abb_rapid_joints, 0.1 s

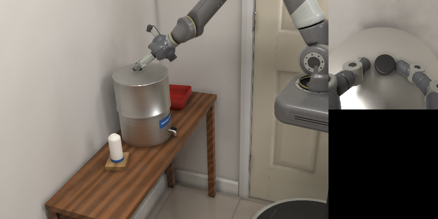R joints 5 22 16 117 21 -14 72, 739 109 1001, 79 13 -60, 16 -99 0, 39, tips 0 -32 176, 30 122 159, 0 29 178, -30 122 159. Torso joints 705. Base. Camera -245 1401 1640, 50 -73 -47, -84 -53 -7
MoveAbsJ [4.6,22.0,15.5,117.3,21.4,-14.2,71.9], vmax, fine, tool0;
g_MoveTo 38.6;
Set_thumb [0.0,-32.4,176.3];
Set_index [30.3,122.3,159.2];
Set_middle [0.0,29.5,178.3];
Set_ring [-30.3,122.3,159.2];
Set_torso [704.8];
Set_base [0.0,0.0,0.0];

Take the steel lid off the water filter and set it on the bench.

g_MoveTo 33.0;
Set_thumb [0.0,-26.4,176.3];
Set_index [30.3,124.5,157.1];
Set_middle [0.0,29.1,178.1];
Set_ring [-30.3,124.5,157.1];
Set_base [-0.1,0.0,0.0];
